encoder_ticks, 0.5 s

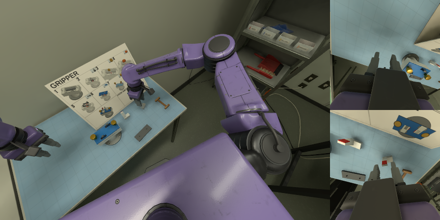R joints 103 23 64 91 -53 -82 36, 513 -66 75, 0 0 -100, 77 -64 0, 34. L joints 100 86 83 126 56 112 -145, 396 339 153, 0 -1 -100, 52 -86 1, 33. Torso joints 731. Camera 110 -29 628, 45 -22 -86, -44 -90 0
3223,2307,2775,3078,1439,1111,2458,34,3180,3022,2997,3479,2685,3321,396,33,731

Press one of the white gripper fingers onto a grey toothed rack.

3169,2294,2754,3056,1380,1165,2442,34,3183,3022,2999,3479,2685,3326,394,33,729
